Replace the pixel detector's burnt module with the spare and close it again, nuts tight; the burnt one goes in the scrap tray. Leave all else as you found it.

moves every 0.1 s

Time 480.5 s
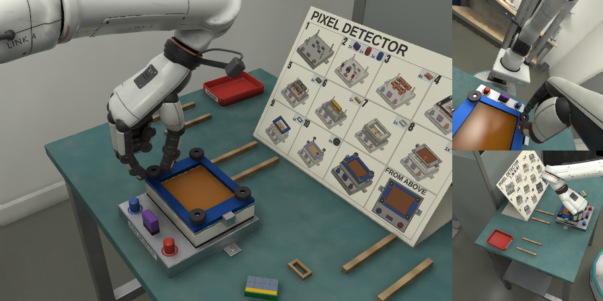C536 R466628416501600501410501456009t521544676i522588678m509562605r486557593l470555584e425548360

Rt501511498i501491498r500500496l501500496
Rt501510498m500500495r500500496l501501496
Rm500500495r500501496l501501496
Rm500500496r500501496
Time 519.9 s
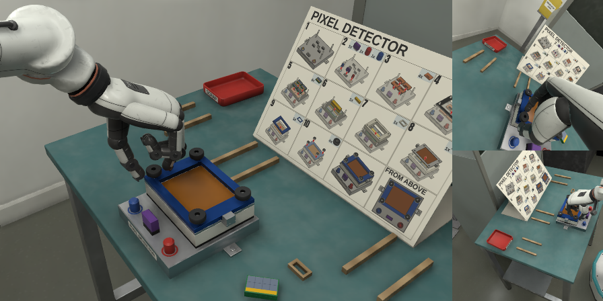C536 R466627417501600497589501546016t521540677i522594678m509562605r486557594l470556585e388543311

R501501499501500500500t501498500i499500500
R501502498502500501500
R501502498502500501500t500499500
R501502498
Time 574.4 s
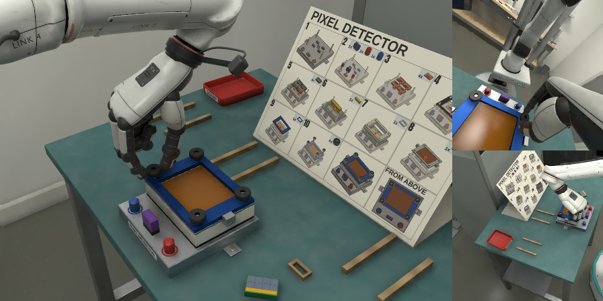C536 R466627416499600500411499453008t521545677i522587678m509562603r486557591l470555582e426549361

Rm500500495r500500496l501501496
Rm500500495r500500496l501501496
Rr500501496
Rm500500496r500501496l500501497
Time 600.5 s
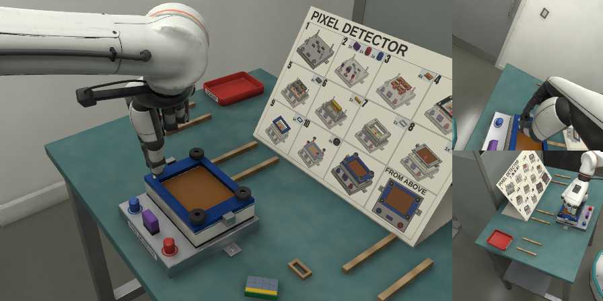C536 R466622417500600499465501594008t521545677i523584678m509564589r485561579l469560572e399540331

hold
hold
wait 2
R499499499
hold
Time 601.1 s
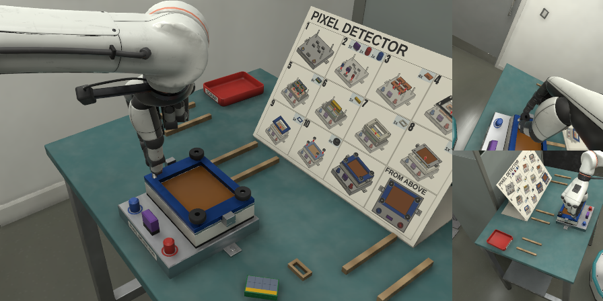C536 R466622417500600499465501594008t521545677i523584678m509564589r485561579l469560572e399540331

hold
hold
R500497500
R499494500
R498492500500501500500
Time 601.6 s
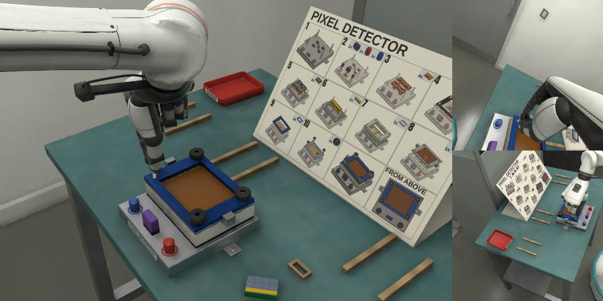C536 R466620417500600499465501594008t521545677i523584678m509564589r485561579l469560572e399540331

R498491501500503500500
R496492504500506500500
R494495507500509500500
R492497509500512500500
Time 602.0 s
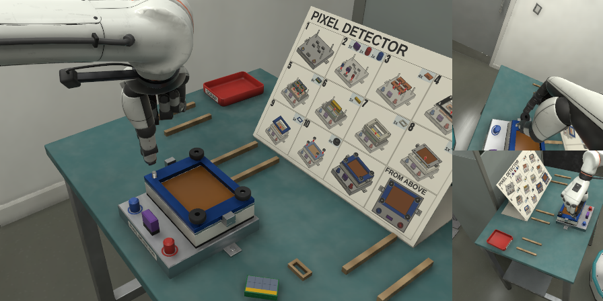C536 R464618419500600499473501596008t521545677i523584678m509564589r485561579l469560572e396540329

R492498510501513500500t502509498
R491499511501514499500
R490499511501514499500
R490499512501515499500
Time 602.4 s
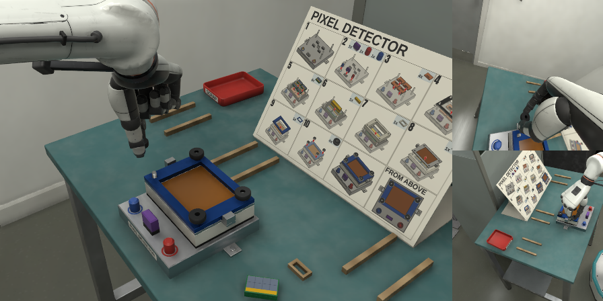C536 R460618424500600499494501600008t522545677i523584678m509564589r485561579l469560572e391541324

R490500512500515499500
R489501512500516500500
R489500513501517500500
R488499512501517499500
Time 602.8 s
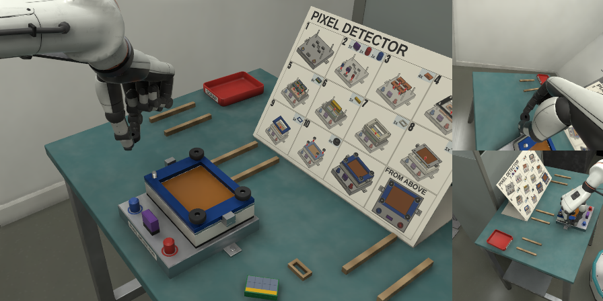C536 R455618430499600498522502598008t522545677i523584678m509564589r485561579l469560572e389541319

R487499513501517499500
R488499514501517499500
R488499515500518499500
R488502514500518499500
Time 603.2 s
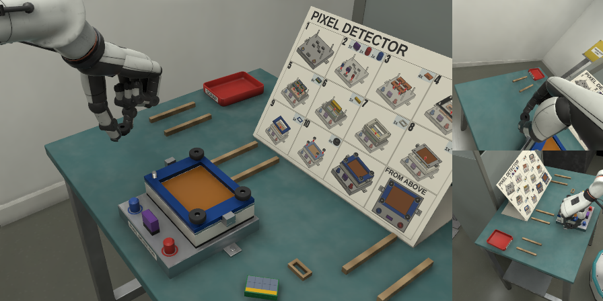C536 R451618436499600499544502590008t522545677i523584678m509564589r485561579l469560572e390542315

R489506513501517500500
R492511510501517500500
R494514507500517500500
R496516503500517500500
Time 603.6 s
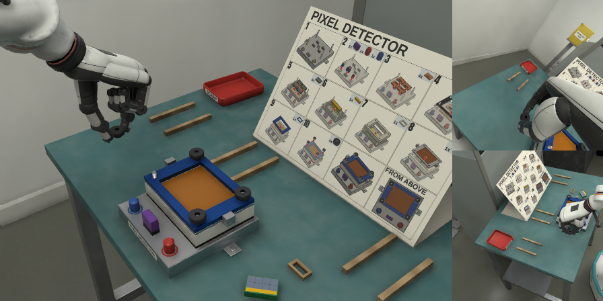C536 R447623441499600499569501573008t522545677i523584678m509564589r485561579l469560572e394541316

R498517501500517499500
R500517500500516499500
R500517499500515500500
R500516499500511500500
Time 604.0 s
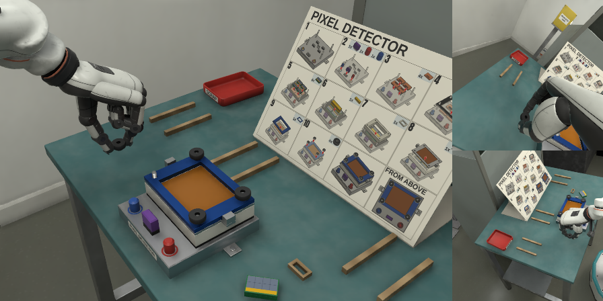C536 R446631441499600500584501554008t522545677i523584678m509564589r485561579l469560572e397540321

R500514500500506500500
R500514499
R500514499
R500513498
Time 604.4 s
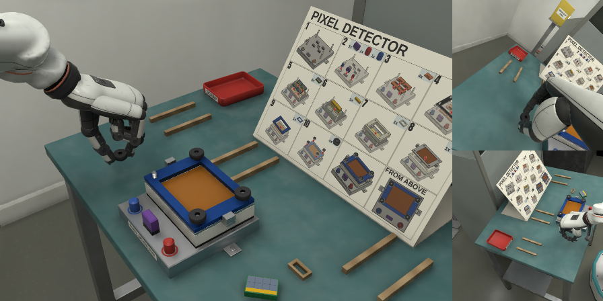C536 R446637441499600499586501551008t522545677i523584678m509564589r485561579l469560572e398540324

R501512498
R501511498
R501510499
R501508500
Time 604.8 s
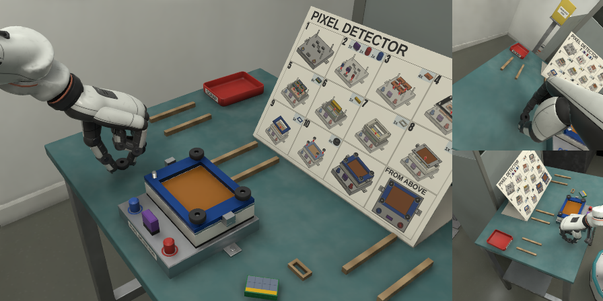C536 R447642441499600499586501551008t522545677i523584678m509564589r485561579l469560572e399540325

R501506500
hold
hold
hold
R500500499
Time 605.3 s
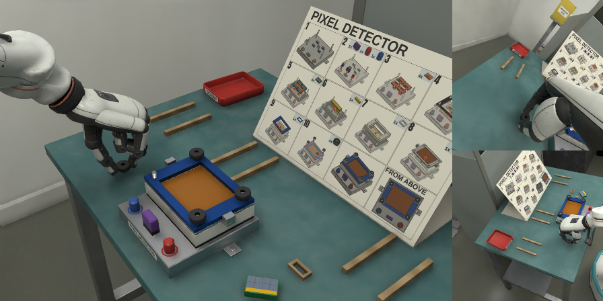C536 R447643441499600500586501551008t522545677i523584678m509564589r485561579l469560572e399540326

R500501499
R500501500
R500501500
hold
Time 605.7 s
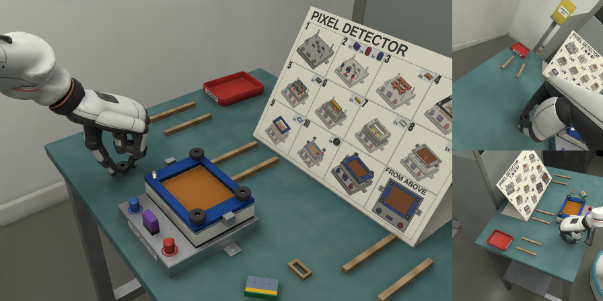C536 R447644441499600499586501551008t522545677i523584678m509564589r485561579l469560572e399540326

R500501499
R501501499
R501501499
R500501499
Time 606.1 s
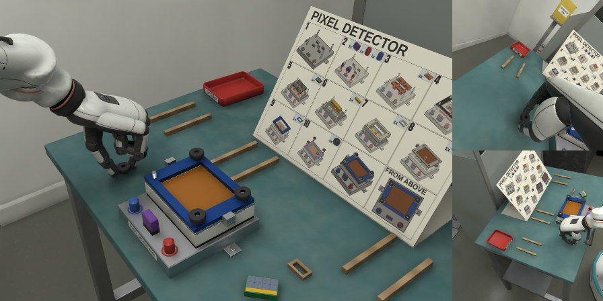C536 R447645441499600499586501551008t522545677i523584678m509564589r485561579l469560572e399540327

hold
R501500499
R501500499
hold
R500500499
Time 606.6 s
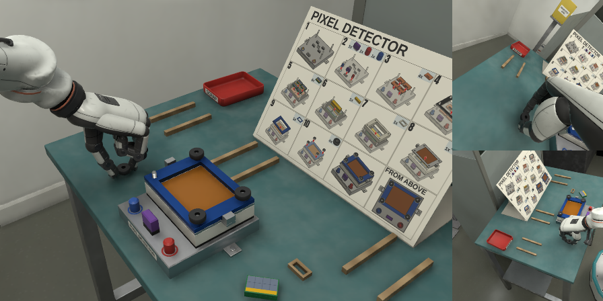C536 R447645441499600499586501551008t522545677i523584678m509564589r485561579l469560572e399540327

R500501499
R500501500
R500501500
hold
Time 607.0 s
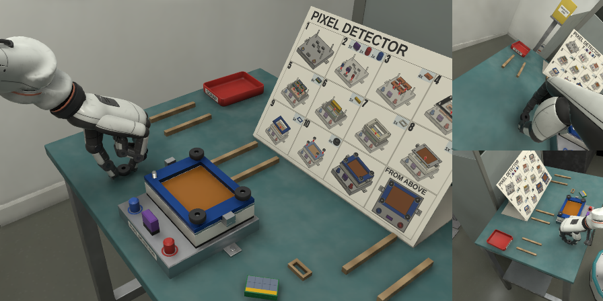C536 R447646441499600499586501551008t522545677i523584678m509564589r485561579l469560572e399540327

R501501499
hold
R500499499t501510497i501491498
hold
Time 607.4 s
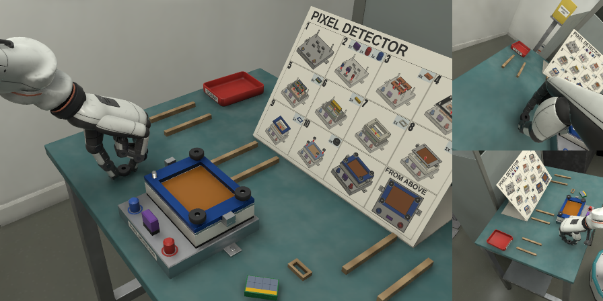C536 R447646441499600500586501552008t522545677i523584678m509564589r485561579l469560572e399540327

hold
hold
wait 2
Rt501508498i501491497
Rt500504499i500496499
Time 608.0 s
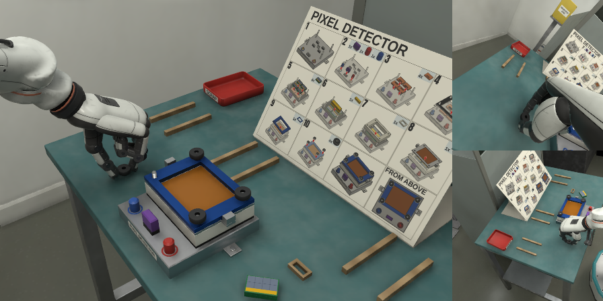C536 R447646441499600500586501551008t522545676i523584679m509564589r485561579l469560572e399540327

Rt500499500i500501500l500500501
Rl500500501
Rt500499500i500502500l501500500
Rt500498500i500502500l501500499
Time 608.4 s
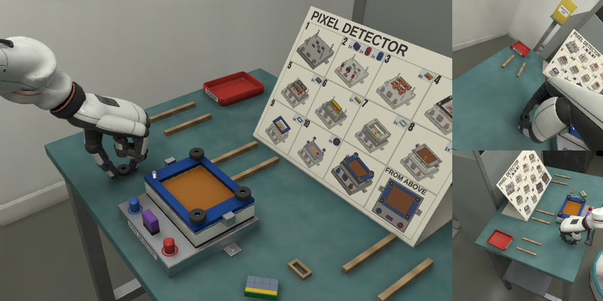C536 R447646441499600500586501551010t522543677i523586679m509564589r485561579l468560572e399540327

Rt500496500i499504500
Rt500491500i499513499m500497505r501497504l501497504
Ri499514499m500499505r501497509l501496506
Rt500496500i499509499m500499510r500498506l500499506
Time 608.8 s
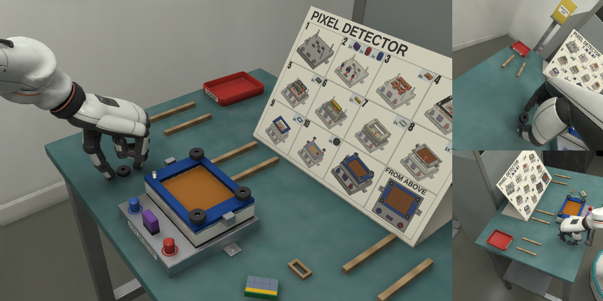C536 R447646441499600500586501551023t522535677i522598678m509562594r486558584l469556576e399540327

Rt500501500i499500500m499500509r500499503l501499504
Rt500501500m499500508r500500503
Rm500500503r500500503l501500502
Ri500498500m500500503r500500503l500500502
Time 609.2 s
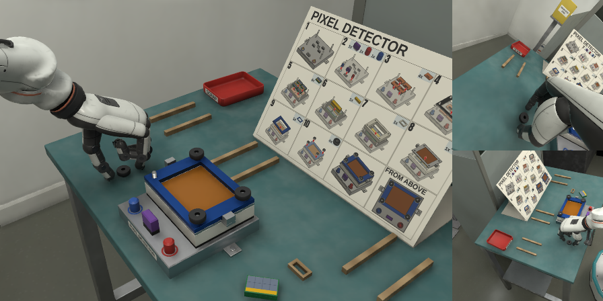C536 R447646441499600499586501551024t522535677i521599678m509562603r486557588l470556580e399540327

Rr500500503l500500502
Rr500500503l500500503
R501498499r500500503
R501495499l501500502
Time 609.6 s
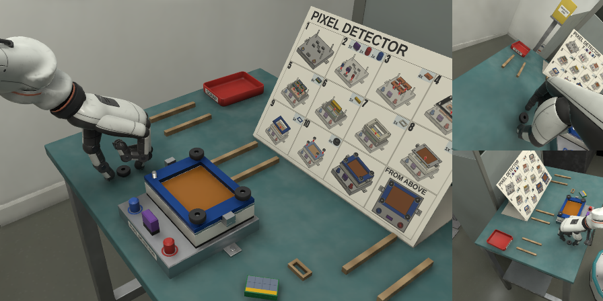C536 R447645441499600499586501551023t522535677i521598678m509561605r486557593l469556583e399540327

R501492499
R501492500
R500492499500501500500
R499491498
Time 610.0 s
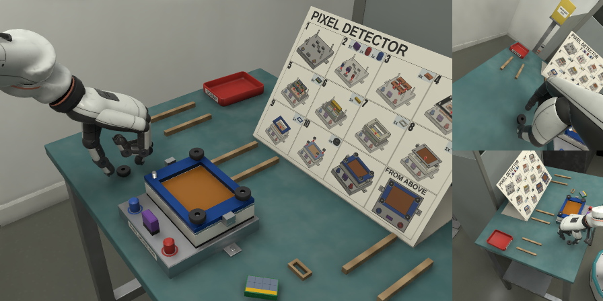C536 R447642441499600500586501551023t522535677i521598678m509561605r486557594l470556584e399540326

R499489499
R500488500
R500487500
R499486500
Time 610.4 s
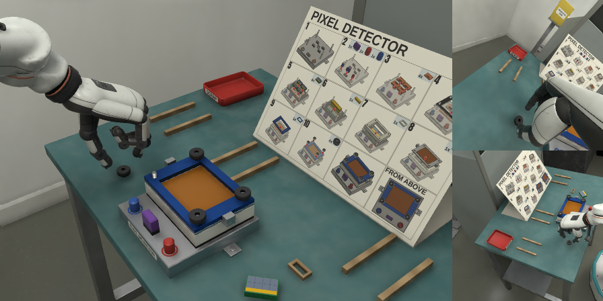C536 R447637441500600500586500551023t522535677i521598678m509561605r486557594l470556584e398540324

R500486500
R501485500
R502484499500505500500
R502483499500512500500
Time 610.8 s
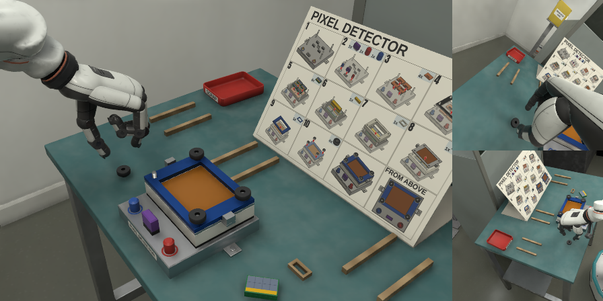C536 R447631441500600500588500548023t522535677i521598678m509561605r486557594l470556584e398540322

R501483499500515500500
R501484499499516500500
R503484499499518500500
R504485500499518500500
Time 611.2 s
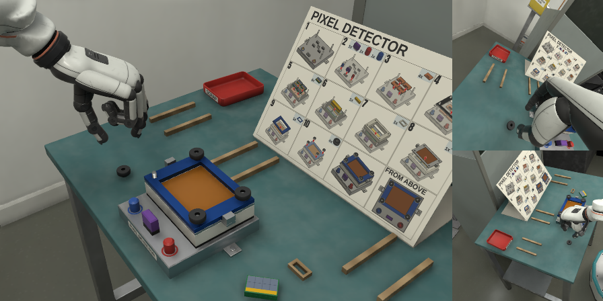C536 R447624440500600500596500528023t522535677i521598678m509561605r486557594l470556584e399540326

R507486499499518500500
R511489497499518500500
R515493496499518500500
R517496495499519500500
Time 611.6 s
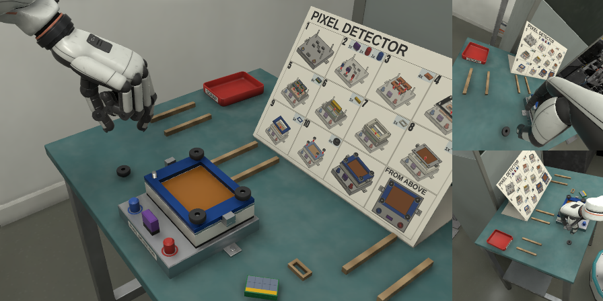C536 R452618440499600500600501497023t522535677i521598678m509561605r486557594l470556584e401540334

R518499495499519500500
R518500495500518500500
R518500494500518499500
R518500493499519499500
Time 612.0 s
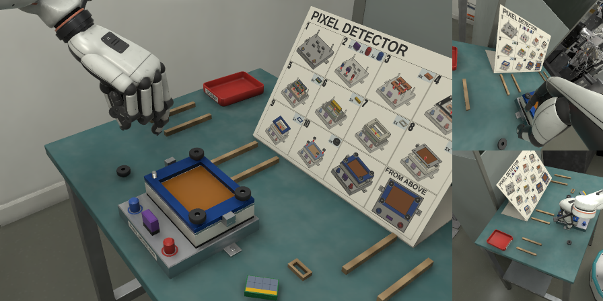C536 R460618437500600501595501469023t522535677i521598678m509561605r486557594l470556584e403540342

R517500494499519500500
R516500495499518500500
R515499495499518500500
R516499495500517500500
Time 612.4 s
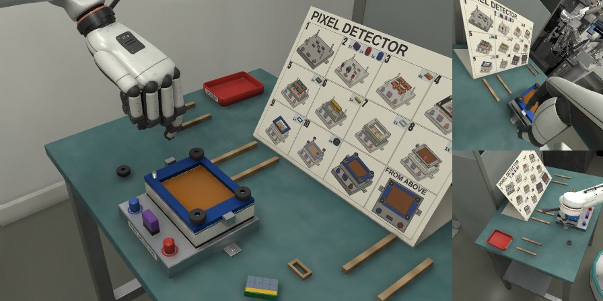C536 R467618435500600500583501444023t522535677i521598678m509561605r486557594l470556584e406542351

R517500495500517500500
R516500495499517500500
R515500495499517500500
R516499494500516500500
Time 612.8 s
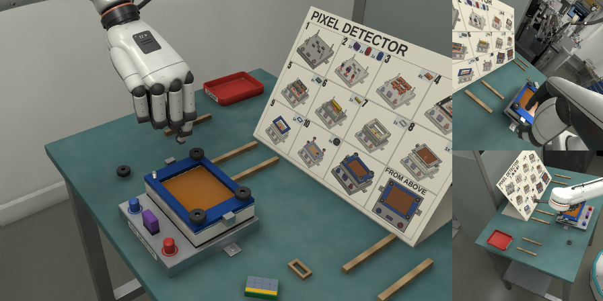C536 R474618433500600501565501424023t522535677i521598678m509561605r486557594l470556584e411545359

R516500494500515500500
R515500494499515500500
R515501494499514500500
R513502494500513500500
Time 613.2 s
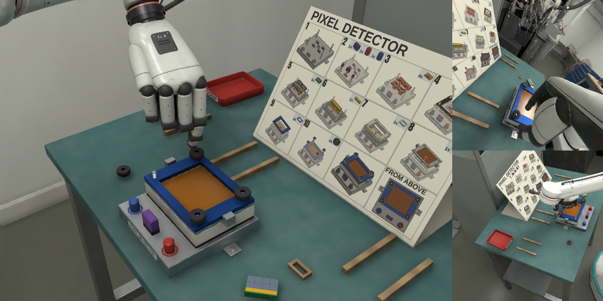C536 R480618431500600500548500412023t522535677i521598678m509561605r486557594l470556584e416548365

R511504495500510499500
R510506496500507500500
R506507497
R502508498
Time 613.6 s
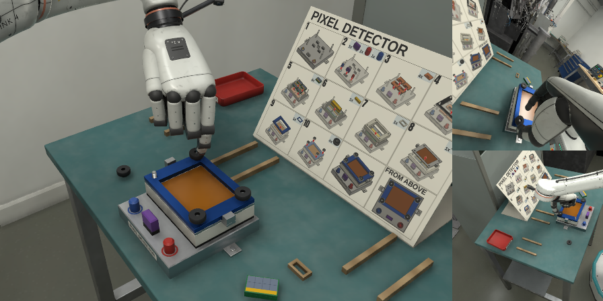C536 R485620430500600500535501406023t522535677i521598678m509561605r486557594l470556584e420550368

R499508498500500499500
R499507498
R500506499
R500505499
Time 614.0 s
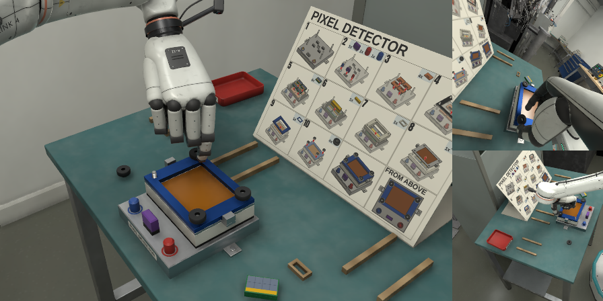C536 R485624430500600500535500406023t522535677i521598678m509561605r486557594l470556584e420550368

R500503499
hold
hold
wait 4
R499499498
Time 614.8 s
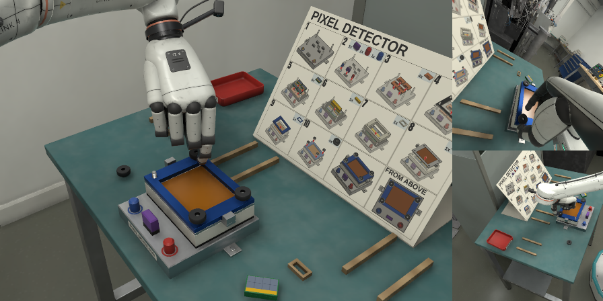C536 R485625430500600500535500406023t522535677i521598678m509561605r486557594l470556584e420550369

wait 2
R500499499
R500500499
R500501499
R500502499
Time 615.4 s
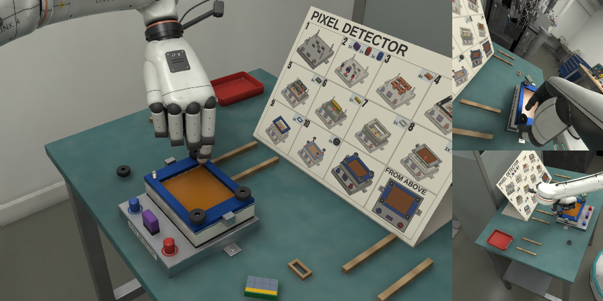C536 R485626430500600500535500406023t522535677i521598678m509561605r486557594l470556584e420550368

R500503499
R500503499
R500502498
R499501498
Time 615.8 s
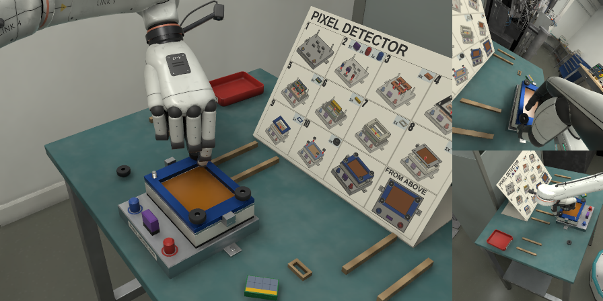C536 R485627430500600500535500406023t522535677i521598678m509561605r486557594l470556584e420550369

hold
R499500499
hold
hold
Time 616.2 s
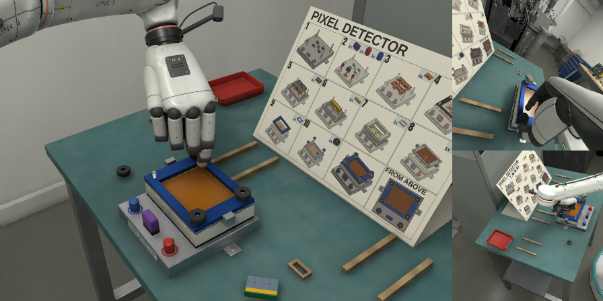C536 R485628430500600500535500406023t522535677i521598678m509561605r486557594l470556584e420550369

R500500498
hold
hold
R500499500
R500499501t500503500i500498500
